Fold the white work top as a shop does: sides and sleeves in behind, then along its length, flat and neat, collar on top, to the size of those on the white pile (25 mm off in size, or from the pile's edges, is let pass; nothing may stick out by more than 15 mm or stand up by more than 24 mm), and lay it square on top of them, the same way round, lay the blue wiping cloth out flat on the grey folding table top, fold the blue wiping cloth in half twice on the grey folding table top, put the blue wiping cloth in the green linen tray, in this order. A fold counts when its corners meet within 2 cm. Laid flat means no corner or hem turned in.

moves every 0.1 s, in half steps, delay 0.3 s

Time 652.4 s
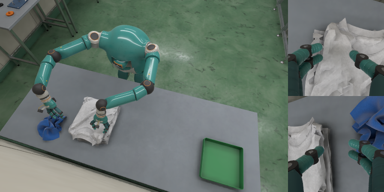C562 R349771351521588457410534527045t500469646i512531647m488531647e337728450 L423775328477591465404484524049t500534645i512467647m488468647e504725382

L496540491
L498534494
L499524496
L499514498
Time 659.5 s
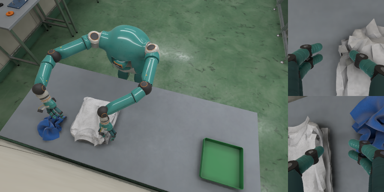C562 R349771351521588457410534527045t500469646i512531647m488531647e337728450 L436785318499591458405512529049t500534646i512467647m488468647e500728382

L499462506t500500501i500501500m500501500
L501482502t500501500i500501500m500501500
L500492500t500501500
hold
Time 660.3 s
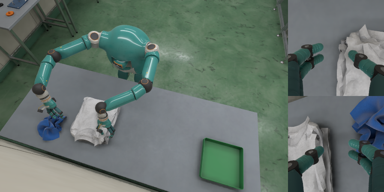C562 R349771351521588457410534527045t500469646i512531647m488531647e337728450 L436773320499591458405512529045t500532645i512469647m488469647e501722382

R528494520497528502500t500504500i500496500m500496500 L489490537497472521500t500495499i500504499m500504499
R529494519497532502500t500505499i500496499m500496499 L488490539498470523500t500489497i500509498m500509498
R529494519497532502500t500510497i500491498m500491498 L488490539498470523500t500496501i500504501m500504501
R529494519497532502500t500502500i500498500m500499500 L490490538500470524500i500502501m500503501e522490500
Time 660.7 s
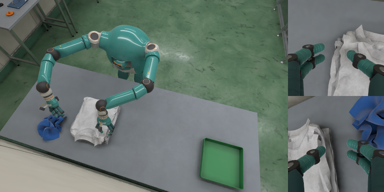C562 R352770353514588454414534538037t500473645i512527647m488527647e335727453 L434772324495590457402503517039t500528645i512472646m488472646e503721382

R529494519497532502500t500506498i500495499m500495499 L488490539500470524500t500499500i500501500m500502500
R531492518497532502500t500499502i500499501m500499501 L488488539498470523500t500488496i500509497m500509497
R531500518498532501500t500502500i500498500m500498500 L489494541498470523500t500496500i500504500m500504500
R533496516497532502500t500509497i500493498m500493498 L490492538500470524500t500500502
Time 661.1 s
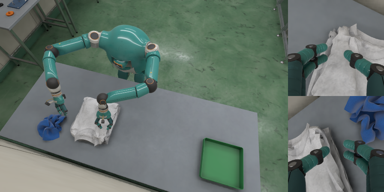C562 R358768357501586449424534556026t500479644i512522646m488522646e333724457 L431770332489588454401485495029t500523645i512477646m488477646e508720382

R535498520496532501500t500503501i500496501m500496501 L490496538500470524500t500502501i500498501m500498501
R538500520492530491500t500500502i500498501 L490500538501472526500t500492498i500506499m500506499
R538504520488528482500t500500501i500500501m500500501 L491502540501474526500t500497501i500503501m500504501
R539506522486526476500t500500501i500498500m500498500 L491506540501474526500i500503501m500503501
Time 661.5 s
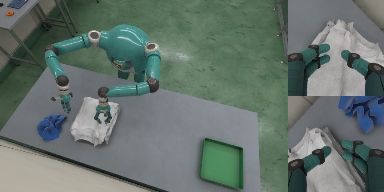C562 R365768361487585449439534571015t500485643i512517645m488517645e334722455 L429768341485585450409468474020t500519645i512481646m488482646e511719382

R542506523483526475500t500505499i500496499m500496499 L491506540500474529500t500499500i500501500m500501500
R543508524484526477500t500501500i500497500m500497500e494506506 L491508540500474529500t500490496i500508497m500508497
R544508523484526477500t500504498i500497499m500497499 L492508539501474526500t500499500i500501500m500501500e501514497
R544508523484526477500t500511496i500492497m500492497 L492510539501474526500t500496499i500503499m500504499
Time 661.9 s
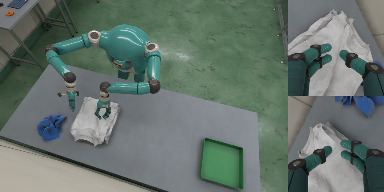C562 R374768366488582443460548578014t500484645i512515646m488516646e334723456 L426769349478582446424452457013t500515645i512484647m488485647e513722381

R543502521484526477500t500499500i500500501m500499500 L488502539500474529500t500502502i500500501m500500501
R544514523486526476500t500503499i500497499m500497499 L491516540502474528500i500502501m500501501
R543510521485526478500t500498503i500501502m500501502 L490508538501474526500t500498501i500502501m500502501
R534508518488522482500i500498501m500498501 L492508532500478522500i500503501m500504501
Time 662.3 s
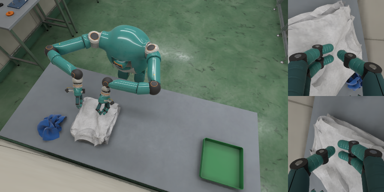C562 R383770370489576436485562577000t500492643i512510645m488510645e333725457 L424770358473576441445438444004t500510644i512488645m488489645e514725381

R523506513491516487500t500501502i500498501 L494504523500484517500t500496500i500504500m500505500
R512502507496508493500t500504500i500496500m500496500 Lt500496500i500505500m500505500
Rt500504500i500495500m500496500 Li500505500
Rt500503500m500496500 Lt500496498i500504498m500504498
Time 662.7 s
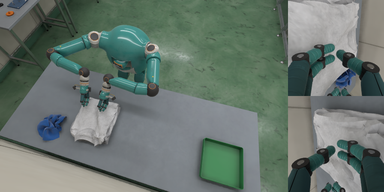C562 R391771375489571431508570571002t500490645i512510646m488509646e334729455 L422772365470571436468430437001t500508645i512490647m488492647e512730381

R500502500t500506497i500496498m500496498 Lt500488494i500510495m500511495
Rt500515492i500489495m500490495 L500502500t500481489i500515492m500516492
R500508500t500522487i500484491m500484492 L500508500t500480488i500515492m500517491
R500516500i500484492 L500516500i500514493m500516492
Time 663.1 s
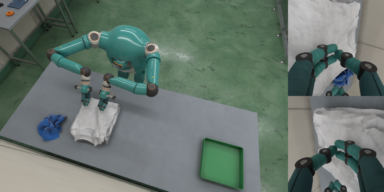C562 R392772375489571430510571570000t500494645i512505647m488505646e334730454 L422772366470570436470429436000t500505644i512495646m488496646e511731381

R499526503 L498526501m500515492
R498532504 L496532501t500483490
R496534505 L496534501
R499534506 L497534502
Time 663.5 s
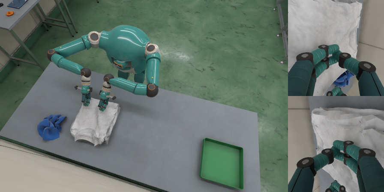C562 R392774375489571430510571570000t500499643i512503645m488503645e334732454 L422774366470571436470429436000t500501643i512498645m488498645e511732381

R499536506 L498534501e497514502
R499536506 L498534501
R498528504 L498528501
R498522501 L498522501
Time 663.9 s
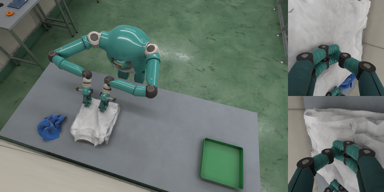C562 R392781376489571430510571570000t500499643i512502645m488503645e334736455 L421782366470571436470429436000t500501643i512498645m488498645e510737381

R498512501 L498512501
L500508500
hold
hold
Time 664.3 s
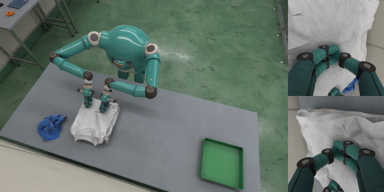C562 R392787377489571430510571570000t500499643i512502645m488502645e334739455 L421786366470570436470429436000t500502643i512498644m488499645e510739381

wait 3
R499488498 L500490500
R500472500 L499474498
R502452499 L501456497
R506442498e503464493 L506444498
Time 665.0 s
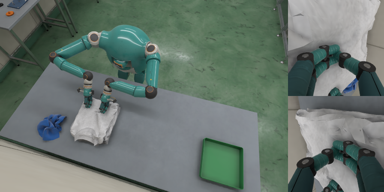C562 R392786377489571430511571570000t500499643i512502645m488502645e334739456 L421786366470571436470429436000t500502643i512499644m488499645e510740381

R522452490 L522450497
R539470479 L540470495
R548492470 L549492491e549488498
R546508471 L549508491
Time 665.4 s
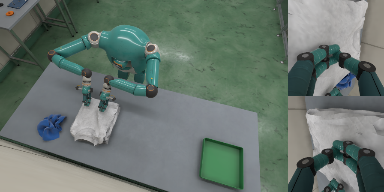C562 R392776377489571430510571570000t500499643i512502645m488502645e334734455 L422777366470570436470429436000t500502643i512498645m488499645e510735381

R529524483 L533524495
R511536495e509516492 L511536498
R500544500 L500544500
R500542500 L500542500
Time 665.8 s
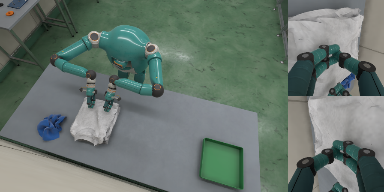C562 R402776371489571430510571570000t500499643i512502645m488502645e340735445 L432776364470570436470429436000t500502643i512498645m488499645e520733381

R503538501 L503536501
R503526501 L500526500
R501514502 L500514500
hold
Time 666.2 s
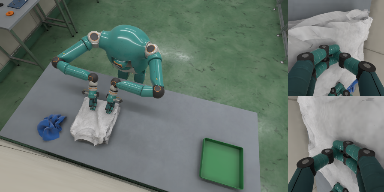C562 R403784371489571430510571570000t500499643i512502645m488502645e342739444 L433785364470571436470429436000t500502643i512498645m488499645e522737381

hold
hold
R501488502 L501488502
R501468504 L502468503
R499450510 L506450508
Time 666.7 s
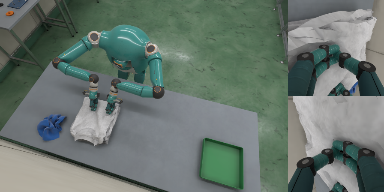C562 R403786371489571430510571570000t500499643i512502645m488502645e342741444 L433787365470570436470429436000t500502643i512498645m488499645e522739381

R498442516502500499500e492460506 L507440514502498499500e502460499
R494448523511502498500 L513448523509498496500
R491460533521502495500 L518460527516498492500
R486474541528502495500 L524476532521498488500
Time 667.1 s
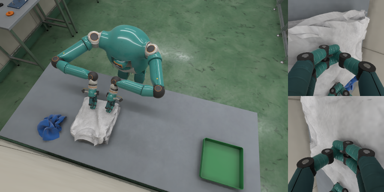C562 R403779373489571430510570570000t500499643i512502645m488502645e342738444 L434779366470571436470429436000t500502643i512498645m488499645e522736381

R485482546530502494500 L527482537524496489500
R484486547530504494500 L528486539524496489500
R484488547531504496500 L528488541524498489500
R484490547531502496500 L530490540523498487500e504480502
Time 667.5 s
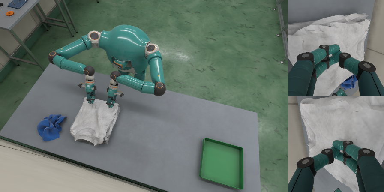C562 R401771381490581443513558580000t500499643i512502645m488502645e340730447 L438772373475580445467440427000t500502643i512498645m488499645e523729381

R484490547530502494500 L530490540523496487500
R485490549530504494500 L528488539524496489500
R486490548531504496500 L527490537524498489500
R488490539525502498500 L523492530519498489500
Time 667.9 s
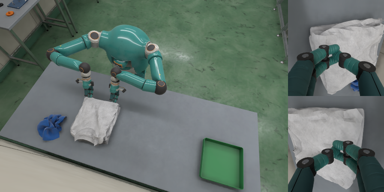C562 R397769391492592462517539591000t500499643i512502645m488502645e338725450 L444769382484590459465456418000t500502643i512498645m488499645e524725381

R490494528518502498500 L516494523514498493500
R496498515 L508496512
L502498503
hold
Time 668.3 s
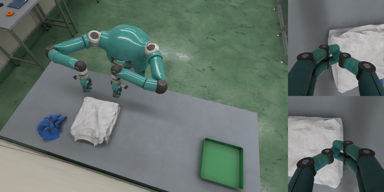C562 R394767401494598481520520596000t500499643i512502645m488502645e336722453 L450767389491596473464472411000t500502643i512498645m488499645e525723382

hold
R502502492496500501500 L503504479497498502500
R503502483488498501500 L503506454491496504500
R508504476481498503500 L507508428484496506500
R508506468475498505500 L507510411481496508500
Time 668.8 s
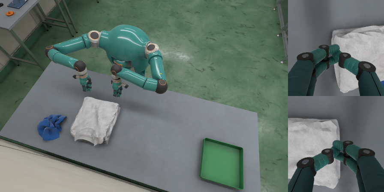C562 R394767403495598483520518596000t500499643i512502645m488502645e336722453 L451767391492596475464474411000t500502643i512498645m488499645e525723382

R508508466472498505500 L510510404480494509500
R510508464472498505500 L509510402480494509500
R510506464472500505500e503506493 L509510402478494510500e531508506
R508508466472500505500 L506512402480494509500
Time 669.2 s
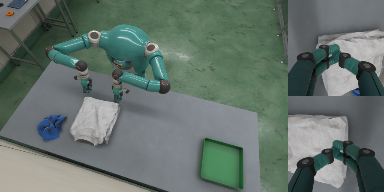C562 R395768397493595470519531593000t500499643i512502645m488502645e336723452 L452768376489593465468464413000t500502643i512498645m488499645e531725382

R506508469475498505500 L497514403481496508500
R504508473481498503500 L485518406484498506500
R502510477482498502500 L477524409488500503500
R500510478485496503500 L473526410491500504500
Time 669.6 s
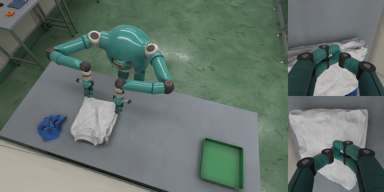C562 R397769389490587451517550585000t500499643i512502645m488502645e336725451 L454771355485586451474449418000t500502643i512498645m488499645e536727383

R501510480485496503500 L472526408489500505500
R502510477485498503500 L470526409489500505500e461516492
R502512477487498502500 L470526409491500504500
R501514480487498502500 L471524414491502504500
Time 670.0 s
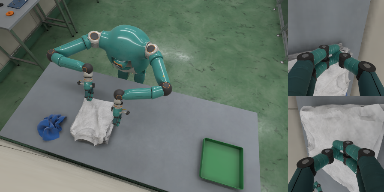C562 R398771383489579440513561578000t500499643i512502645m488502645e337729451 L450775334483581444477441422000t500502643i512498645m488499645e532732382

R499526488489498502500 L478534442492502503500
R501540497e499520503 L485546474
R500542500 L484544494
R499538498 L481532501
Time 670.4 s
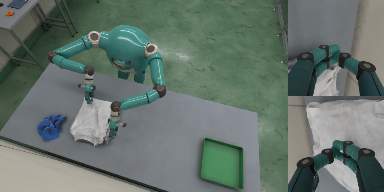C562 R398773378489572432511569571000t500499643i512502645m488502645e337733450 L444780315481577439478436427000t500502643i512498645m488499645e523736381

R500534500 L476522507
R500522500 L472506509
R500514500 L473498511
L481500508
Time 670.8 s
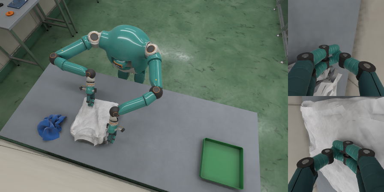C562 R398782378489571430510570570000t500499643i512502645m488502645e337737451 L441789311480575437478434428000t500502643i512498645m488499645e519741381

R500484500 L502500503
R500460500 L526500499
R507450496 L536500503
R515454487e511472481 L532500512
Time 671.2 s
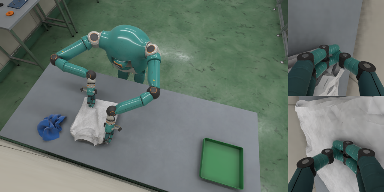C562 R398785378489571430510571570000t500499643i512502645m488502645e337739451 L435790313480575437478434428000t500502643i512498645m488499645e514741381

R530472470 L526500528
R546488454 L521500541
R558496446 L518498548
R556498450 L515500548
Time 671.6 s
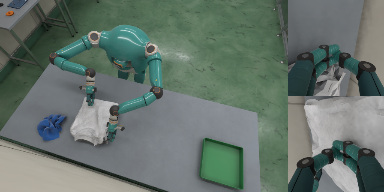C562 R399776377489571430510571570000t500499643i512502645m488502645e338735449 L441790314480575437478434428000t500502643i512498645m488499645e521741381

R536512468 L502500535
R516526484e515512487 L486500519
R504538495 L476500511
R500540500 L474500508
